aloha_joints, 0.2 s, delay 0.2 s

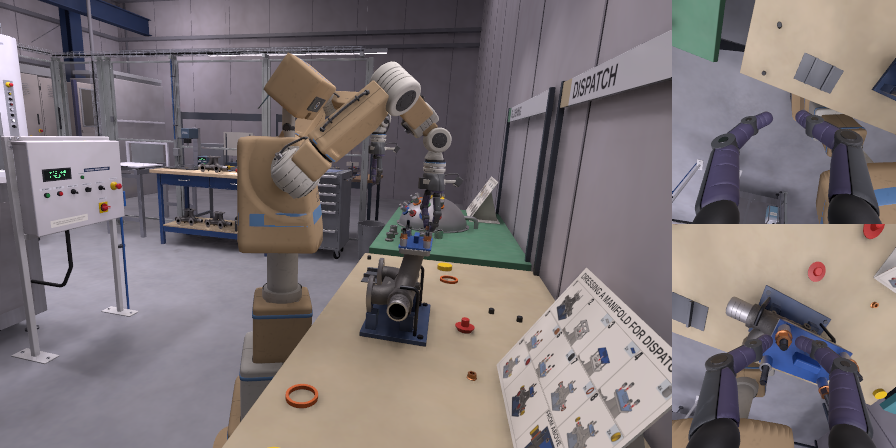R joints 137 9 -130 93 -58 44 -100, 411 -168 282, 0 -1 -100, 0 -100 1, 26, tips 0 -21 146, 0 21 146. L joints 151 29 -137 98 -75 48 -127, 375 320 352, 0 0 -100, 0 -100 0, 26, tips 0 22 146, 0 -21 147. Torso joints 567. Base. Camera -31 -1230 523, 16 96 -22, 99 -15 4
[2.640, 0.514, -2.390, 1.715, -1.312, 0.834, -2.213, 0.21, 0.000, 0.022, 0.146, 0.000, -0.021, 0.147, 2.385, 0.165, -2.267, 1.624, -1.007, 0.762, -1.749, 0.20, 0.000, -0.021, 0.146, 0.000, 0.021, 0.146, 0.567, 0.000, 0.000, 0.000]

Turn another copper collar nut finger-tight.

[2.641, 0.513, -2.390, 1.712, -1.314, 0.836, -2.215, 0.21, 0.000, 0.022, 0.146, 0.000, -0.021, 0.147, 2.391, 0.162, -2.278, 1.619, -0.993, 0.773, -2.269, 0.14, 0.000, -0.017, 0.146, 0.000, 0.017, 0.146, 0.566, 0.000, 0.000, 0.000]
